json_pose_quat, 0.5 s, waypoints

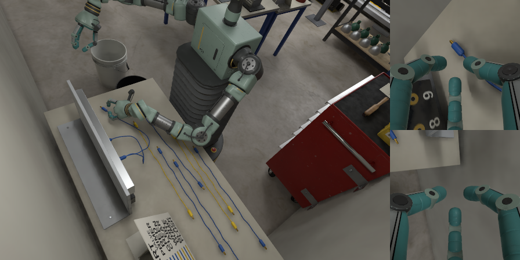R 613 -273 292, 58 26 -77, 74 -56 37, 26, tips 0 -21 147, 18 11 147, -18 11 146. L 581 -72 62, 30 -71 -63, -92 -4 -39, 25, tips 0 21 146, 18 -10 147, -18 -10 146. Base. Camera 794 625 1018, -45 -35 -83, -80 56 20
{"right": {"position": [0.613, -0.273, 0.292], "rotation": [0.036, 0.818, 0.465, 0.337], "gripper": 0.026, "thumb": [0.000, -0.021, 0.147], "index": [0.018, 0.011, 0.147], "middle": [-0.018, 0.011, 0.146]}, "left": {"position": [0.581, -0.072, 0.062], "rotation": [0.137, 0.597, -0.678, 0.407], "gripper": 0.025, "thumb": [0.000, 0.021, 0.146], "index": [0.018, -0.010, 0.147], "middle": [-0.018, -0.010, 0.146]}, "base": [0.000, 0.000, 0.000]}

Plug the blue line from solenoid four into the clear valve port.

{"right": {"gripper": 0.027, "index": [0.019, 0.011, 0.146], "middle": [-0.019, 0.011, 0.147]}, "left": {"position": [0.600, -0.115, 0.025], "index": [0.019, -0.011, 0.147], "middle": [-0.018, -0.011, 0.146]}}
